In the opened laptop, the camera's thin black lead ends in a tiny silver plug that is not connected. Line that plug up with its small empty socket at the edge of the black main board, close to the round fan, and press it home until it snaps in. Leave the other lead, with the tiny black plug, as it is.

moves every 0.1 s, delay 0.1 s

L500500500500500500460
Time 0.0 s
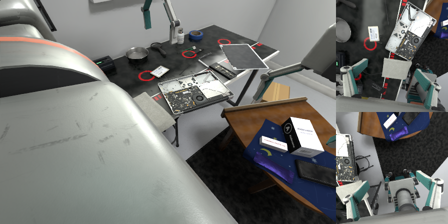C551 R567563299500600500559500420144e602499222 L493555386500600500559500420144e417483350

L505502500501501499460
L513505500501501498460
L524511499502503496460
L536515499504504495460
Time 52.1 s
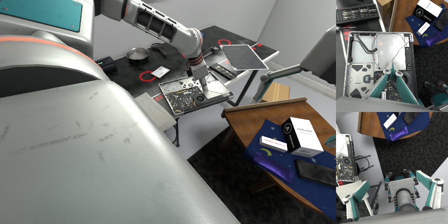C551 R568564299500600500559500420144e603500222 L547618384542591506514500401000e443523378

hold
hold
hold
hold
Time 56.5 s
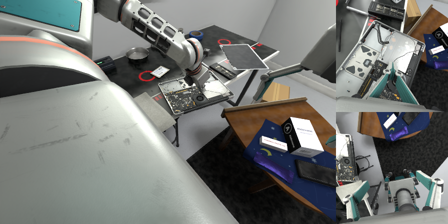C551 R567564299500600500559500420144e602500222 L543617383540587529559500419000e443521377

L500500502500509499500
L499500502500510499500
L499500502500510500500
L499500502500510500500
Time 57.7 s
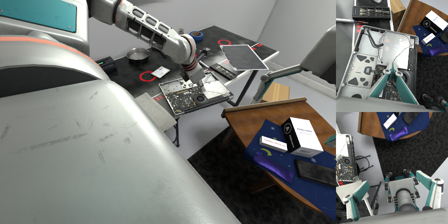C551 R568564299500600500559500420144e603500223 L543618385547587517533500406000e437524377

hold
hold
hold
hold
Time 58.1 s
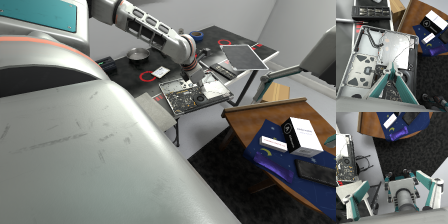C551 R568565299500600500559500420144e603500223 L543618385547587517533500406000e437524377

hold
hold
hold
hold
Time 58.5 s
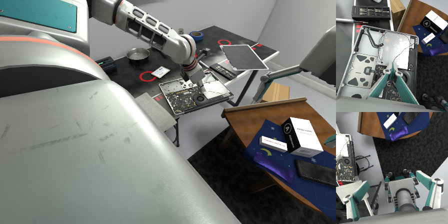C551 R568565299500600500559500420144e603500223 L543618385547587517533500406000e437524377

L500499500
L500497500500500500514
L501496499500498500511
L502496499500495500500
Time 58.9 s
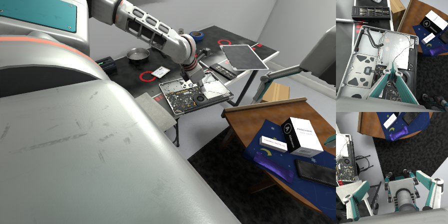C551 R568565299500600500559500420144e603500223 L543618385547587517533500406000e437524377

L503496498500492500500
L504497498500492500500
L503498498500494500500
hold
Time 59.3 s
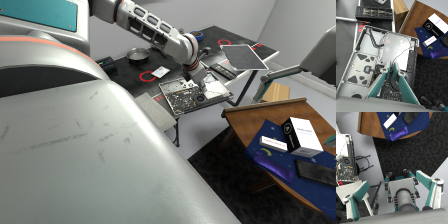C551 R568565299500600500559500420144e603500223 L544617384546587520540500408011e439523377

hold
hold
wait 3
L499500499502501496500
L498500499504503492500
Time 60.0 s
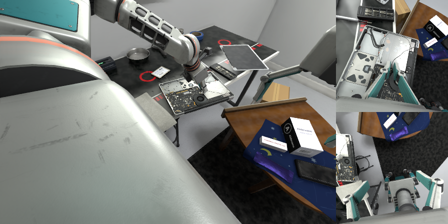C551 R568565299500600500559500420144e603500223 L544617384545587521542500409011e440522377

L497501498505504489500
L497500498505504487500
L497500498505504487500
L497501497505504488500
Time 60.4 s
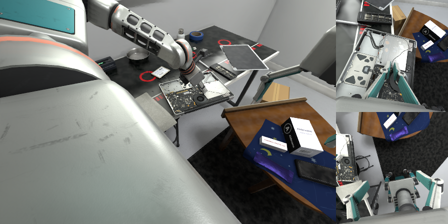C551 R568565299500600500559500420144e603500223 L544617383555580524539500408011e432528377

L498502498504503491500
L499503499502501495500e493504499
L500503500
L500503500
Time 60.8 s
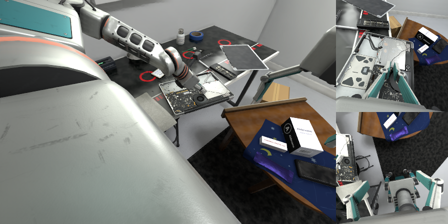C551 R568565299500600500559500420144e603500223 L543617383564572525536500407011e425534376

L500502500
hold
L500502500
hold
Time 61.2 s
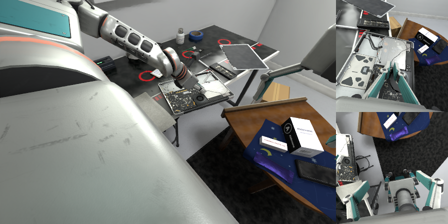C551 R567563299500600500560500420144e603500222 L542617382565572525536500407011e425532375

hold
hold
hold
hold
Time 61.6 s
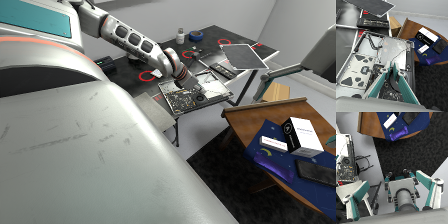C551 R567564299500600500559500420144e602500222 L542617382565572525536500407011e425532375

hold
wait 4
L500501500500500500497
hold
hold
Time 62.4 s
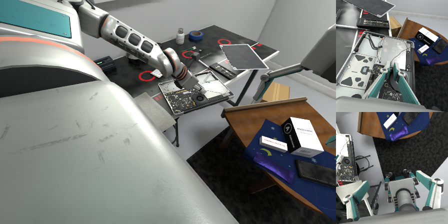C551 R567564299500600500559500420144e602500222 L542617382565572525536500407011e425532375

hold
L499500500500500500497
hold
L500501500
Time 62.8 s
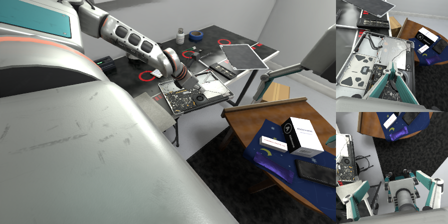C551 R567564299500600500559500420144e603500222 L542617382565572525536500407000e425532375

hold
L500501500500500500505
hold
hold
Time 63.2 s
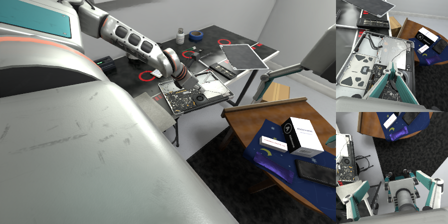C551 R567564299500600500559500420144e603500222 L542617382565572525536500407000e425532375

hold
L500501500500500500497
hold
hold
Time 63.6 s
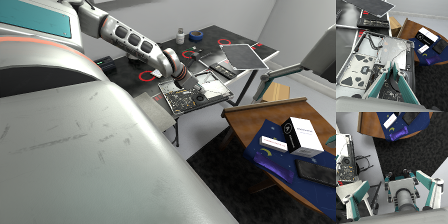C551 R567564299500600500559500420144e603500222 L542617382565572525536500407006e425532375

hold
hold
hold
hold
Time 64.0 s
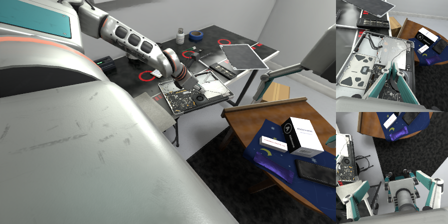C551 R567564299500600500559500420144e602500222 L542617382565572525536500407006e425532375

hold
hold
hold
hold
